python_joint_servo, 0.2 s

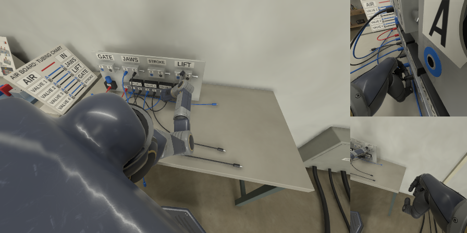R joints 85 85 -43 61 119 -109 -33, 381 -474 1271, 1 45 -90, 82 51 26, 10, tips 17 29 106, 18 64 108, 6 44 74, -10 40 66, -21 39 59. L joints 15 42 34 56 -62 -69 106, 491 612 899, 36 32 -88, 67 -75 0, 1, tips 15 -35 105, 18 -58 107, 7 -45 63, -10 -43 56, -22 -42 51. Torso joints 659. Base. Head 50 50. Camera 83 58 1516, 41 49 -77, 77 -64 0
right.servo_j([1.482, 1.479, -0.759, 1.073, 2.082, -1.899, -0.572])
right.gripper.move(0.010)
right.move_thumb(0.017, 0.029, 0.106)
right.move_index(0.018, 0.064, 0.108)
right.move_middle(0.006, 0.044, 0.074)
right.move_ring(-0.010, 0.040, 0.066)
right.move_little(-0.021, 0.039, 0.059)
left.servo_j([0.254, 0.730, 0.601, 0.976, -1.081, -1.196, 1.856])
left.gripper.move(0.001)
left.move_thumb(0.015, -0.035, 0.105)
left.move_index(0.018, -0.058, 0.107)
left.move_middle(0.007, -0.045, 0.063)
left.move_ring(-0.010, -0.043, 0.056)
left.move_little(-0.022, -0.042, 0.051)
torso.move(0.659)
base.move(0.000, 0.000, 0.000)
head.move(0.872, 0.872)

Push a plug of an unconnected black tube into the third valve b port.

right.servo_j([1.483, 1.478, -0.758, 1.073, 2.083, -1.899, -0.571])
right.gripper.move(0.009)
right.move_thumb(0.017, 0.030, 0.106)
right.move_little(-0.022, 0.040, 0.059)
left.servo_j([0.255, 0.731, 0.601, 0.976, -1.080, -1.193, 1.853])
left.gripper.move(0.000)
left.move_thumb(0.020, -0.055, 0.093)
left.move_index(0.024, -0.038, 0.094)
left.move_ring(-0.011, -0.043, 0.056)
left.move_little(-0.021, -0.041, 0.051)
head.move(0.870, 0.872)
